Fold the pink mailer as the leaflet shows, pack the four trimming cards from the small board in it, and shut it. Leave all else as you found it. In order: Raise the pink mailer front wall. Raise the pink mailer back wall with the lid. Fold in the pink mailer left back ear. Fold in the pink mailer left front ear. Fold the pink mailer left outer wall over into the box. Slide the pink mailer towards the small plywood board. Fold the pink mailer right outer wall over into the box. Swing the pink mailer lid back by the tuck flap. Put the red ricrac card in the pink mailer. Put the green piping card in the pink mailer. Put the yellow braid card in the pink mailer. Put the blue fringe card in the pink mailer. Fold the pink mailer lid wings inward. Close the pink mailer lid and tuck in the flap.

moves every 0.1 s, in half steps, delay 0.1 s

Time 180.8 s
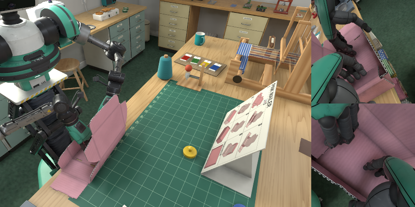C540 R423674393464592512587538470076t520520625i521606624m505617623r488607621l472603603e343635358 L445673422500600501537499593051t515486624i521420625m504419625r488420622l472418609e445632525

L504512504t500495500i500500501m499500500r500505500l500506500
L504512504t500496500r500500499l500506500
L504514504t500496500l500506500
L505516506t500496500l500505500
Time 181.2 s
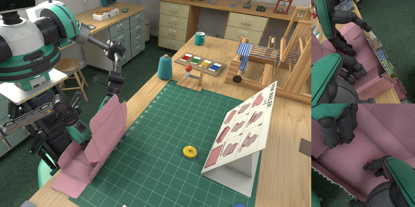C540 R423674393464592512587538470076t520520625i521606624m505617623r488607621l472603603e343635358 L446673422500600500537500593046t515480625i521420626m504418625r488423622l472426609e445632525

L505516506t500496500m501500500l500505500
Lt500496500r500500501l500505500
L502516504t499496500r500499501l500505500
Lt499496500i500501500l500505500
